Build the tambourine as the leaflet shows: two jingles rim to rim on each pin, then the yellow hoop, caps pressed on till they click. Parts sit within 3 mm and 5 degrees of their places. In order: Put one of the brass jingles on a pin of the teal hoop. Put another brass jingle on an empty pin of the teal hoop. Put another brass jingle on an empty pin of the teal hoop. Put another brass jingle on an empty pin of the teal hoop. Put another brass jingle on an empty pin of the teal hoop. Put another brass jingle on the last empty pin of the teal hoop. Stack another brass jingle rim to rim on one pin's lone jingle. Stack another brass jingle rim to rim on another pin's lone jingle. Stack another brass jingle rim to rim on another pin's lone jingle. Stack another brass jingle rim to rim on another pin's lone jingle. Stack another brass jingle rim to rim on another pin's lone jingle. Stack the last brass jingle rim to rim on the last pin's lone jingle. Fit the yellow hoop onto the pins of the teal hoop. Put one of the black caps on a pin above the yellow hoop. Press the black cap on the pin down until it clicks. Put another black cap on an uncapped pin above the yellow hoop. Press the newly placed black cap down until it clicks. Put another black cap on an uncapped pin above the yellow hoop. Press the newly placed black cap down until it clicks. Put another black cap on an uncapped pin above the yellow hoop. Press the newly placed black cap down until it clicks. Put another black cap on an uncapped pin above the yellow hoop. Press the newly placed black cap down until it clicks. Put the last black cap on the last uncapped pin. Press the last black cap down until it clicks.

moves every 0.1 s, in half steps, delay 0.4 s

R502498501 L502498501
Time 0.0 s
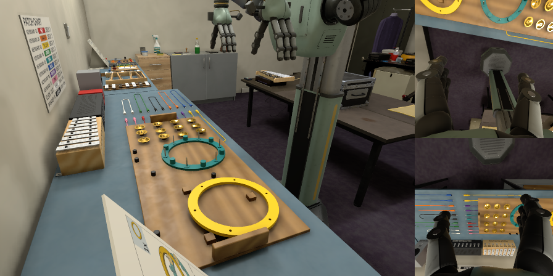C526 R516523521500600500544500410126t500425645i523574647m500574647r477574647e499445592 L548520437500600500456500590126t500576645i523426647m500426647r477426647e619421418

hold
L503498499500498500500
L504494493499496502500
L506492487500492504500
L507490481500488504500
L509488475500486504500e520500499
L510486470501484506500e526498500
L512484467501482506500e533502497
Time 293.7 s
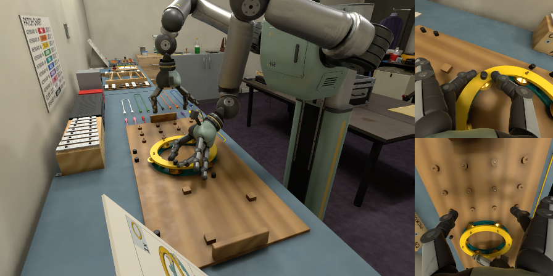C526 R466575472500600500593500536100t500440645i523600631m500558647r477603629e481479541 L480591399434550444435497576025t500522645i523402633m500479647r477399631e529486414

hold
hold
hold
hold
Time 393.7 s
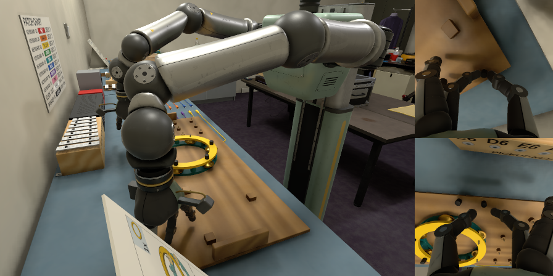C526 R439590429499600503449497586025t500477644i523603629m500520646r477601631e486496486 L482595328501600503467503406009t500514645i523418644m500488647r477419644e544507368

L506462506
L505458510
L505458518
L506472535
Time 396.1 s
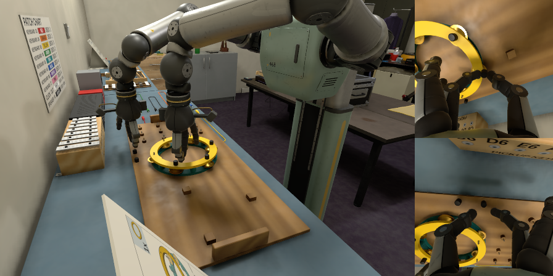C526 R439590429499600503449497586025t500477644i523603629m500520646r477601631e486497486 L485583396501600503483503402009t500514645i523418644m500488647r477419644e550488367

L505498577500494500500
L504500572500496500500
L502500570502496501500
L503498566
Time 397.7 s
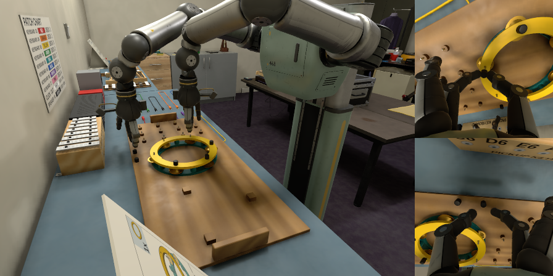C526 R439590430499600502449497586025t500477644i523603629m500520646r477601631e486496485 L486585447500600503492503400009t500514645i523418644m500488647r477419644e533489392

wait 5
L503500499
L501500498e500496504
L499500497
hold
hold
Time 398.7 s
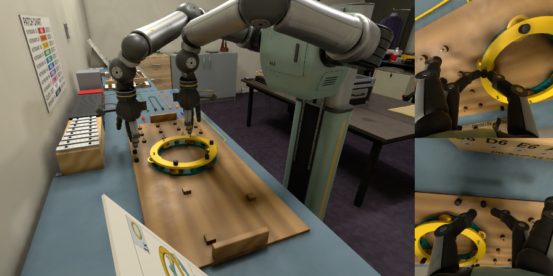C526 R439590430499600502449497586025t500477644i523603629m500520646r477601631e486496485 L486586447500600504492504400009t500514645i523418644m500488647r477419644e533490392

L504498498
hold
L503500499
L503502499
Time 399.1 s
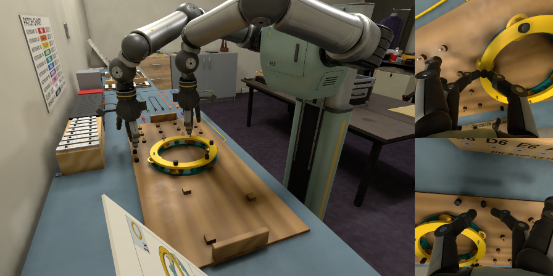C526 R439590430499600502449497586025t500477644i523603629m500520646r477601631e486496485 L486586447500600504492504400009t500514645i523418644m500488647r477419644e533489393

L503504499
L503502499
L503500499
hold
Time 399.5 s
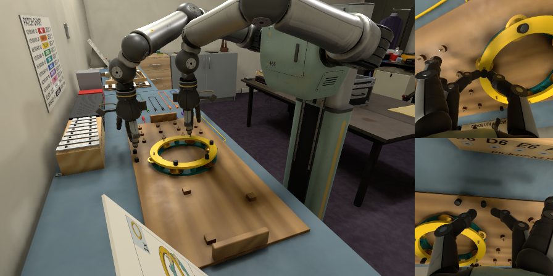C526 R439590430499600502449497586025t500477644i523603629m500520646r477601631e486496485 L486586446500600504492504400009t500514645i523418644m500488647r477419644e533489392

hold
hold
hold
hold
hold
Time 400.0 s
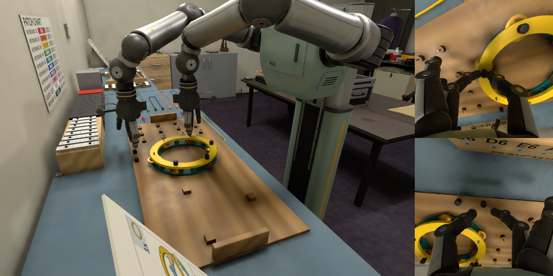C526 R439590430499600502449497586025t500477644i523603629m500520646r477601631e486496485 L486587446500600504492504400009t500514645i523418644m500488647r477419644e533490392

hold
hold
hold
L503500502
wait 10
L502500501
L502502501
L502502501m500511496
L502502501
L502504501
L503504499
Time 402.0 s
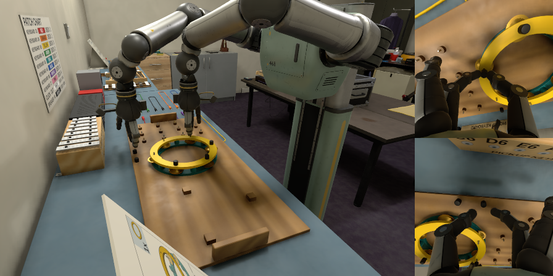C526 R439590430499600502449497586025t500477644i523603629m500520646r477601631e486496485 L486587446500600504492504400009t500514645i523418644m500488647r477419644e533490392

L503504499
hold
hold
hold
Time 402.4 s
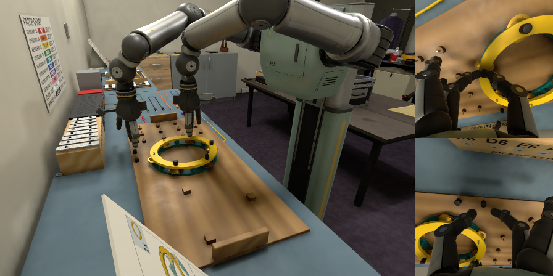C526 R439590430499600502449497586025t500477644i523603629m500520646r477601631e486496485 L486588446500600503492504400008t500514645i523418644m500488647r477419644e533490392

hold
hold
hold
hold
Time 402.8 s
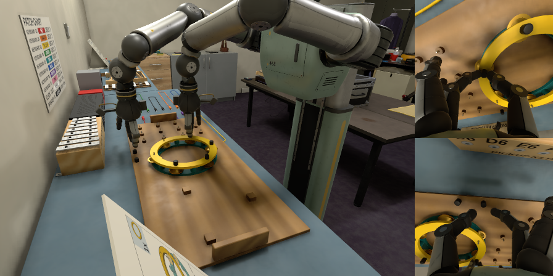C526 R439590430499600502449497586025t500477644i523603629m500520646r477601631e486496485 L487589446500600504492504400008t500514645i523418644m500488647r477419644e533491392

Lt500497499m500505498
Lt500501500m500501500
Lm500499500
Lt500501500
Lt500501500m500499500
Lt500501500
Lt500505500i500499499m500495500r500499499
Lt500506500i500489493m500493500r500489493
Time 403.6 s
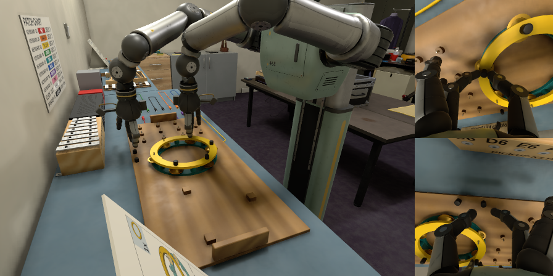C526 R439590430499600502449497586025t500477644i523603629m500520646r477601631e486496485 L486589446500600504492504400011t500516645i523418644m500487647r477419644e533491392

Li500487492r500486492
Li500485490m500497500r500487492
Li500488491r500488491
Li500491493r500494495
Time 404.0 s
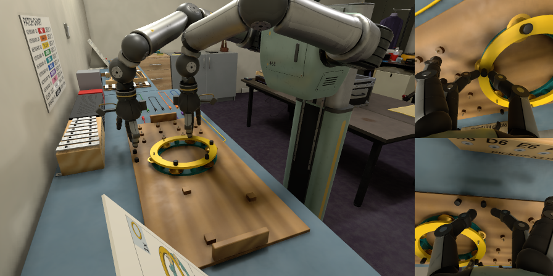C526 R439590430499600502449497586025t500477644i523603629m500520646r477601631e486496485 L486589446500600504492504400016t500518645i523418644m500484647r477419644e533491392

Li500494495r500491492
hold
Lr500494495
Lr500497498
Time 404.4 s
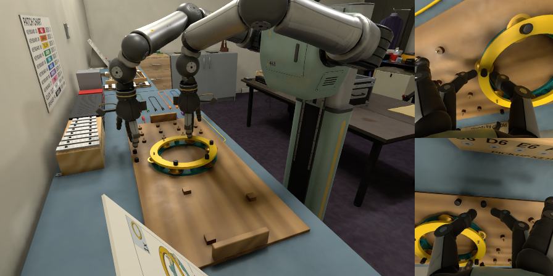C526 R439590430499600502449497586025t500477644i523603629m500520646r477601631e486496485 L486589446500600504492504400024t500522645i523402633m500480647r477406636e533491392

Lr500497497
Lr500498498e500496507
Lr500498498e501482513
Le502474516
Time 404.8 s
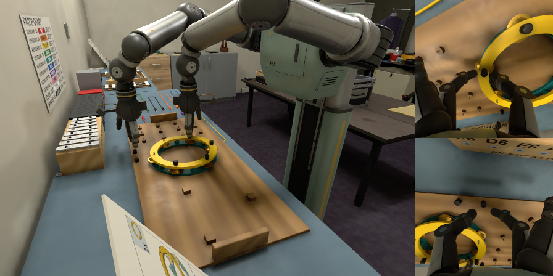C526 R439590430499600502449497586025t500477644i523603629m500520646r477601631e486496485 L486589446500600504492504400025t500522645i523398630m500480647r477401632e533491392

Le502476516
L503498502498500499500
L502492501
L503488499
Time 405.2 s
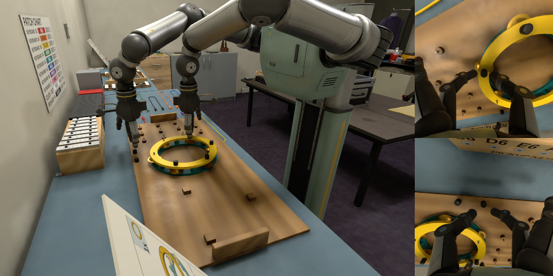C526 R439590430499600503449497586025t500477644i523603629m500520646r477601631e486497485 L486589446500600503492503400025t500522645i523398629m500480647r477398630e533489393

L503488499497500501500
L503488502
L502488504497500501500
L501490503
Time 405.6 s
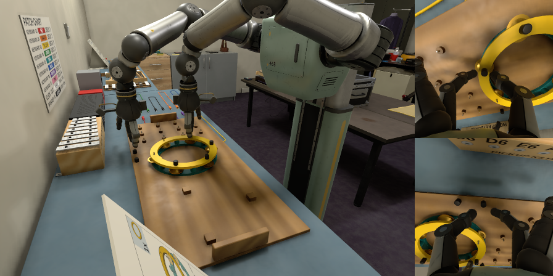C526 R439590430499600502449497586025t500477644i523603629m500520646r477601631e486497485 L486588446501600503493503400025t500522645i523398629m500480647r477398629e534485396

L502494501
hold
hold
hold
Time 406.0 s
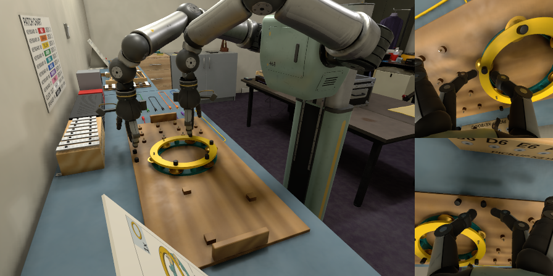C526 R439590430499600502449497586025t500477644i523603629m500520646r477601631e486496485 L487586447500600501492501400025t500522645i523398629m500480647r477398629e534483397

Lt500496500m500504500
Lt500494500m500506500
Lm500506500
Lt500494500m500506500
Lt500494500m500506500
Lt500494500m500506500
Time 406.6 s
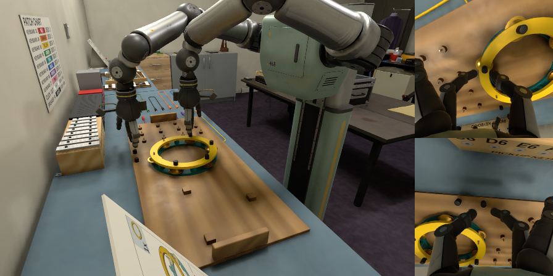C526 R439590430499600502449497586025t500477644i523603629m500520646r477601631e486496485 L487585447500600501493501400024t500522645i523398629m500480647r477398629e534483397

Lt500494500m500507500
Lt500494499m500507499
Lt500494499
Lt500496499m500506498
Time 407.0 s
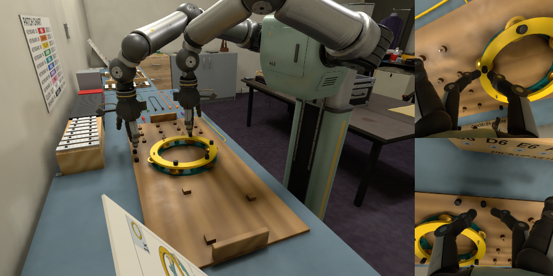C526 R439590430499600502449497586025t500477644i523603629m500520646r477601631e486496485 L487585447501600501493501400010t500515645i523398629m500487647r477398629e534483397

Lt500488494i500504503m500518490r500504503
Lt500479488i500506505m500533478r500506505
Lt500471481i500506505m500541467r500506505
Lt500472482i500506505r500506505
L501500498i500506505r500506505
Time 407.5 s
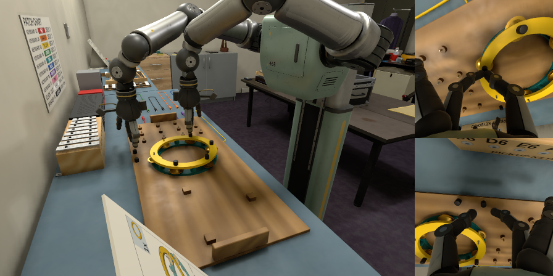C526 R439590430499600502449497586025t500477644i523603629m500520646r477601631e486496485 L487585447501600501493501400000t500509645i523398629m500494647r477398629e534483397

L501502498t500474483i500507505r500507505
L503504499i500507504r500507504
L502504501i500506504r500507504
L502506501i500507504r500507504
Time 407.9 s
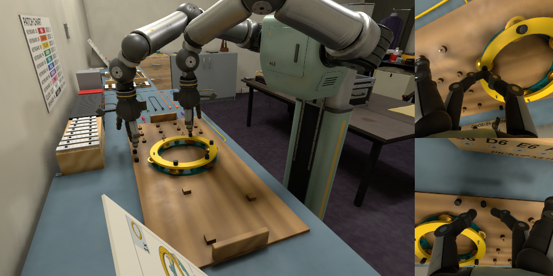C526 R439590430499600502449497586025t500477644i523603629m500520646r477601631e486496485 L487585447501600501492501400000t500506644i523405635m500496646r477405635e534483397

L503506499i500507504r500507504
L503508499i500505503r500507504
L503510499i500504502
L503512499i500503501r500504502
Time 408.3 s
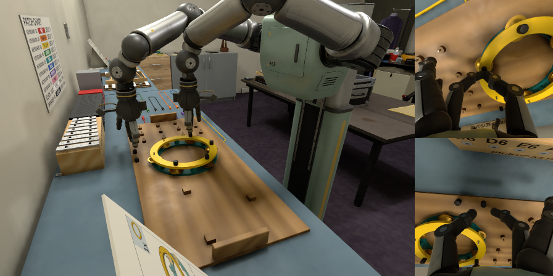C526 R439590430499600502449497586025t500477644i523603629m500520646r477601631e486496485 L486587446501600501493501400000t500506643i523412640m500496646r477413640e534484397

L503512499i500502501
Li500502501
Li500502501
Lr500501500
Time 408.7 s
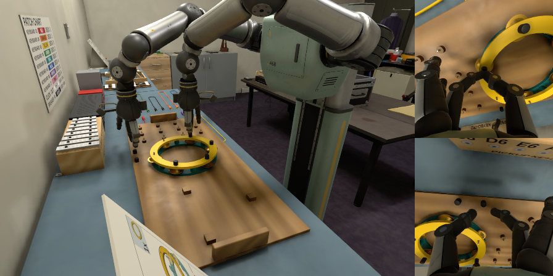C526 R439590430499600502449497586025t500477644i523603629m500520646r477601631e486497485 L486587447500600501493501400000t500506643i523420644m500496646r477421645e534484397

Li500501500
Li500501500
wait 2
L503510499
L503508499
L503502499
L503498499
L503496499
L504494500
L503494502
hold
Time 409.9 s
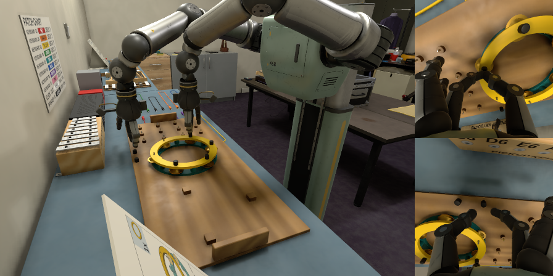C526 R439590430499600502449497586025t500477644i523603629m500520646r477601631e486497485 L486587447500600501492501400000t500506643i523422645m500496646r477422645e534484397

hold
L503498499
Lm500540469
Lt500483490i500493497m500529480r500493497
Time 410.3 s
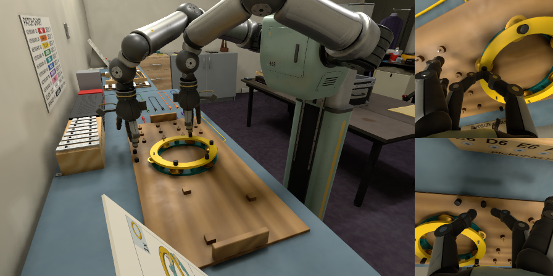C526 R439590430499600502449497586025t500477644i523603629m500520646r477601631e486496485 L486586447500600501493501400000t500506643i523422645m500496646r477422645e534484397

Lt500501498i500484491m500505495r500484491
Lt500514501i500484490m500486500
Lt500515502i500487491m500484501r500484490
Lt500513502i500488491r500488491
Li500492495r500490492
Li500495496
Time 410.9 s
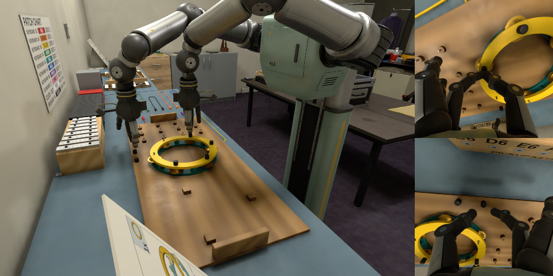C526 R439590430499600502449497586025t500477644i523603629m500520646r477601631e486496485 L486586447500600501493501400000t500507643i523417643m500496646r477417643e534484397

Li500497497
Li500498498r500499499
hold
hold
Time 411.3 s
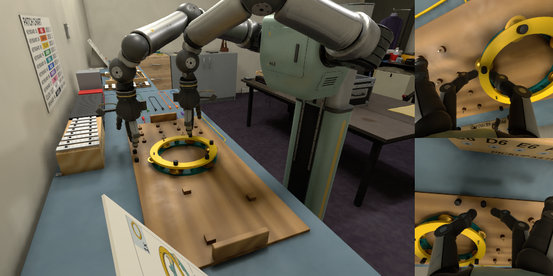C526 R439590430499600502449497586025t500477644i523603629m500520646r477601631e486496485 L486586447501600501492501400020t500520645i523402633m500482646r477401633e534484397

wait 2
L502500501
L502502501
L502506501
L502508501
L503510499
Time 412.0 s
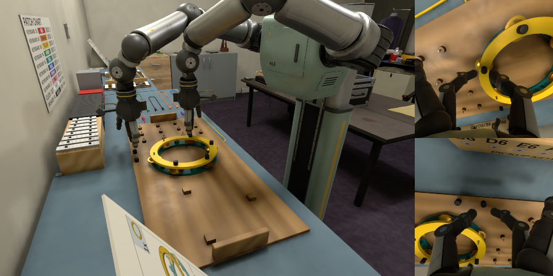C526 R439590430499600502449497586025t500477644i523603629m500520646r477601631e486496485 L486586447501600501493501400024t500522645i523397629m500480647r477397629e534484397

L503510499
L503508499
L503506499
hold
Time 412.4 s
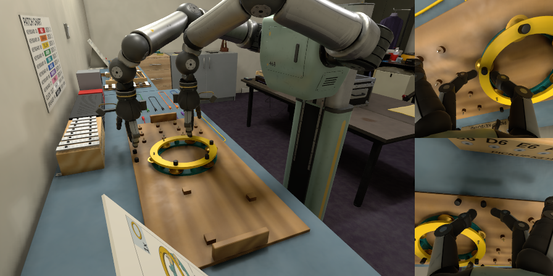C526 R439590430499600502449497586025t500477644i523603629m500520646r477601631e486496485 L486588447501600501493501400024t500522645i523397629m500480647r477397629e533485397

hold
L502498501
hold
hold
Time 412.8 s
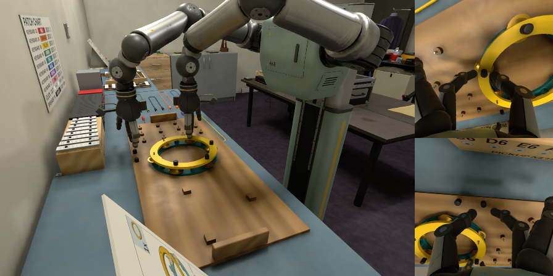C526 R439590430499600502449497586025t500477644i523603629m500520646r477601631e486496485 L486590446501600501493501400024t500522645i523397629m500480647r477397629e533486397

Lt500496500m500503500
Lt500495500m500505500
Lt500495500
Lt500495500m500505500
Lt500495500m500505500
Lt500495500m500505500
Lt500499500m500505500
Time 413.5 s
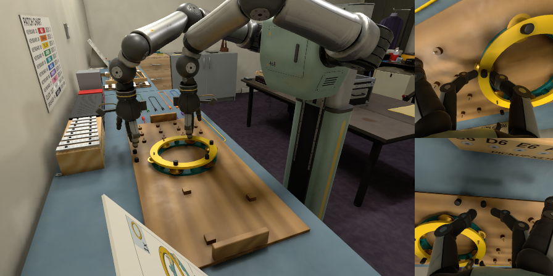C526 R439590430499600502449497586025t500477644i523603629m500520646r477601631e486496485 L486590446501600501493501400019t500519645i523397629m500483647r477397629e533486397

Lt500497499i500501501m500504499r500501501
Lt500494497i500504503m500508496r500505504
Li500506505m500508496r500506505
Lt500493497i500506505m500509496r500506505
Lt500493498i500506505r500506505
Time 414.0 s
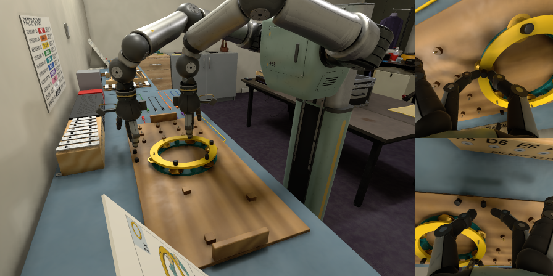C526 R439590430499600502449497586025t500477644i523603629m500520646r477601631e486496485 L486590446501600501492501400011t500516646i523397629m500487647r477397629e533486397

Li500506505r500506505
Li500507505r500507505
Li500507504r500507504
Li500507504
L502496501i500507504r500505503
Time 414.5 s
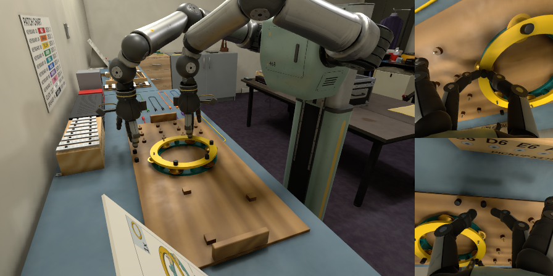C526 R439590430499600502449497586025t500477644i523603629m500520646r477601631e486496485 L486590446501600501492501400009t500515645i523404634m500488646r477404634e533486397

L502494501i500505503r500506503
L502494501
L502494501
hold
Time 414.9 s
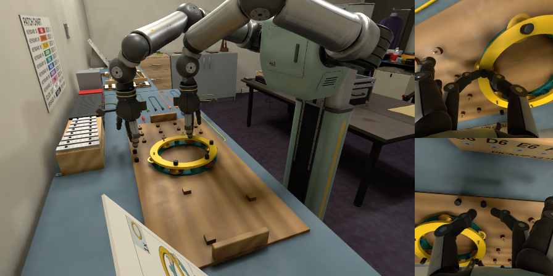C526 R439590430499600502449497586025t500477644i523603629m500520646r477601631e486496485 L486590446501600501492501400009t500514645i523412639m500488647r477412640e533486397

hold
hold
hold
hold
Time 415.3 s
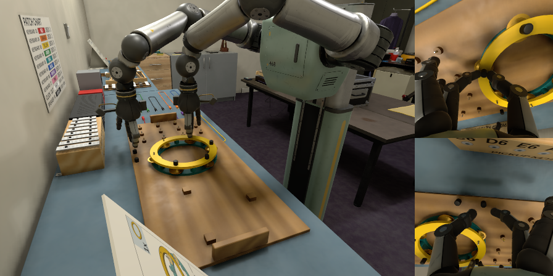C526 R439590430499600503449497586025t500477644i523603629m500520646r477601631e486496485 L486589446501600501492501400009t500514645i523416642m500488647r477418643e533486397

L503498499
L503500499
hold
L502500501
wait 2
Lt500495498i500501501m500507498
Lt500498499i500501500m500502499
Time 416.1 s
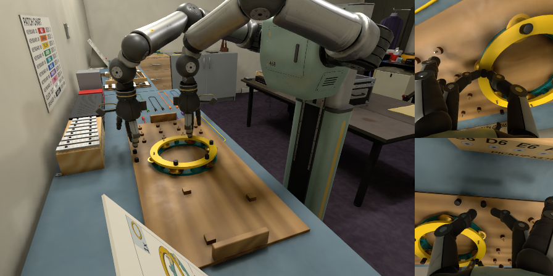C526 R439590430499600502449497586025t500477644i523603629m500520646r477601631e486496486 L486590446501600501492501400009t500514645i523417642m500487647r477418643e533486397

Lt500501500i500499500m500499500
Li500499500
Lt500501500m500499500
Lt500501500i500501500
Lt500503500i500501500m500497500
Lt500508500i500494496m500494500r500493496
Li500487492r500488493
Lt500505500i500487491r500487492
Li500488491r500489493
Li500491493r500491493
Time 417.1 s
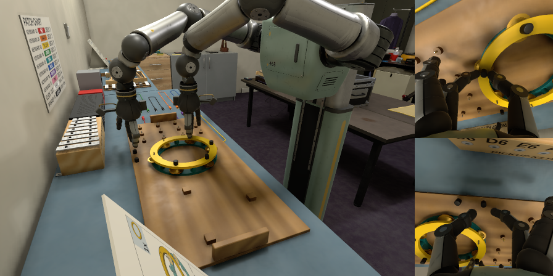C526 R439590430499600502449497586025t500477644i523603629m500520646r477601631e486496485 L486590447501600501493501400013t500516645i523417643m500485647r477418643e533486397

Lr500493494
Lr500495496
Li500499499
hold
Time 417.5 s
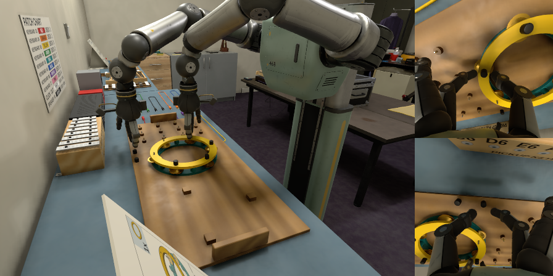C526 R439590430499600502449497586025t500477644i523603629m500520646r477601631e486496485 L486590447501600501492501400025t500523646i523404634m500480647r477405635e533486397

hold
L504490500
L504482500
L504478500
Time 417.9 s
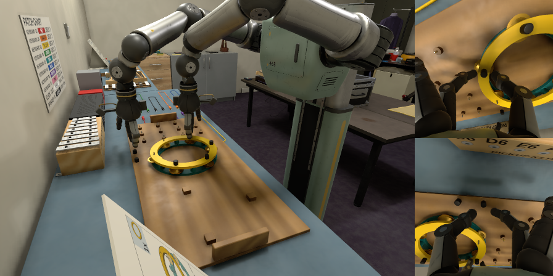C526 R439590430499600502449497586025t500477644i523603629m500520646r477601631e486496485 L486590447501600501492501400025t500523646i523398630m500480647r477397629e533486397

L503480499
L502486501
L502494501
hold
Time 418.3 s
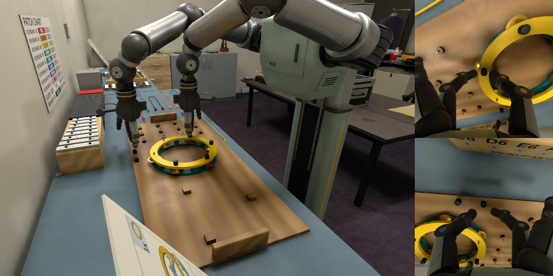C526 R439590430499600502449497586025t500477644i523603629m500520646r477601631e486496485 L487587447500600501493501400025t500523646i523398629m500480647r477398629e533485397

hold
L503494499t500502499m500497499
L503488499t500505499m500494499
L508480495t500509500m500491500e507484500
L513474491t500511500m500489500
